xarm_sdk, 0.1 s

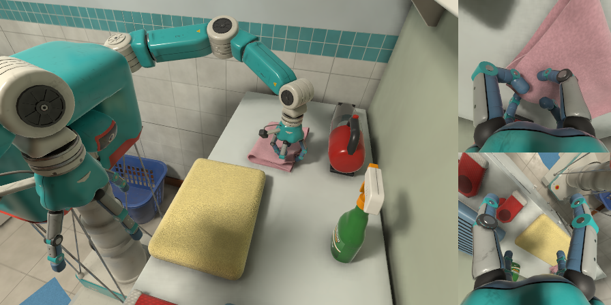R 341 -232 227, 0 0 -100, 0 100 0, 126, tips 0 -73 123, 72 0 123, 0 72 123, -72 0 123. L 590 249 28, 1 0 -100, -99 11 -1, 38, tips 0 15 120, 19 0 91, 0 -37 123, -20 0 91. Camera 609 -388 568, -23 72 -66, 95 31 0
right.set_servo_cartesian([340.9, -232.3, 226.8, 180.0, -0.1, 180.0])
right.set_gripper_position(850)
right.move_thumb(0.0, -72.6, 123.2)
right.move_index(72.4, 0.0, 123.3)
right.move_middle(0.0, 72.4, 123.3)
right.move_ring(-72.4, 0.0, 123.3)
left.set_servo_cartesian([590.3, 248.7, 28.3, -179.1, 0.0, -96.3])
left.set_gripper_position(258)
left.move_thumb(0.0, 14.5, 120.0)
left.move_index(19.0, 0.0, 90.8)
left.move_middle(0.0, -37.1, 123.0)
left.move_ring(-19.7, 0.0, 90.5)

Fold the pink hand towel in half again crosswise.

right.set_servo_cartesian([340.7, -232.3, 226.9, 180.0, 0.0, 180.0])
left.set_servo_cartesian([590.3, 248.7, 28.2, -179.1, 0.0, -96.3])
left.set_gripper_position(259)
left.move_thumb(0.0, 14.1, 120.2)
left.move_index(18.7, 0.0, 91.5)
left.move_middle(0.0, -35.7, 122.8)
left.move_ring(-19.8, 0.0, 90.5)
